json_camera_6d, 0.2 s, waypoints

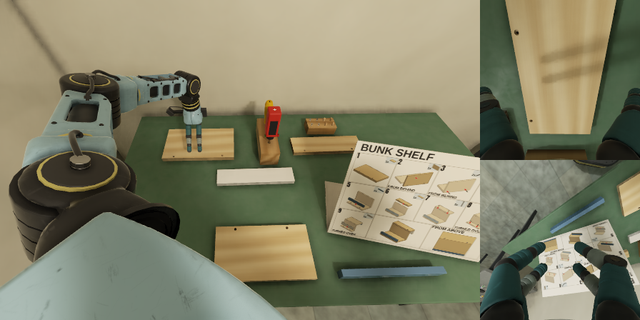R 431 200 288, 19 35 92, -84 -43 33, 41, tips 19 -28 131, 19 28 131, -19 28 131, -19 -28 131. L -166 -102 836, 1 61 79, -2 -79 61, 112, tips 18 95 113, 19 -95 113, -19 -94 113, -19 95 112. Base. Head 42 52. Camera 668, 0 -61 -79
{"right": {"position": [0.431, 0.200, 0.288], "rotation": [-0.512, 0.833, -0.212, -0.839, -0.431, 0.333], "gripper": 0.041, "thumb": [0.019, -0.028, 0.131], "index": [0.019, 0.028, 0.131], "middle": [-0.019, 0.028, 0.131], "ring": [-0.019, -0.028, 0.131]}, "left": {"position": [-0.166, -0.102, 0.836], "rotation": [-1.000, 0.017, -0.005, -0.016, -0.790, 0.613], "gripper": 0.112, "thumb": [0.018, 0.095, 0.113], "index": [0.019, -0.095, 0.113], "middle": [-0.019, -0.094, 0.113], "ring": [-0.019, 0.095, 0.112]}, "base": [0.000, 0.000, 0.000], "head": [0.725, 0.913]}

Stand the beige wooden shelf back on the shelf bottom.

{"right": {"position": [0.431, 0.200, 0.288], "rotation": [-0.512, 0.833, -0.211, -0.839, -0.431, 0.332], "gripper": 0.041, "thumb": [0.019, -0.028, 0.131], "index": [0.019, 0.028, 0.131], "middle": [-0.019, 0.028, 0.131], "ring": [-0.019, -0.028, 0.131]}, "left": {"position": [-0.167, -0.099, 0.841], "rotation": [-1.000, 0.018, -0.017, -0.025, -0.795, 0.607], "gripper": 0.112, "thumb": [0.018, 0.095, 0.113], "index": [0.019, -0.095, 0.113], "middle": [-0.019, -0.094, 0.113], "ring": [-0.019, 0.095, 0.113]}, "base": [0.000, 0.000, 0.000], "head": [0.725, 0.913]}
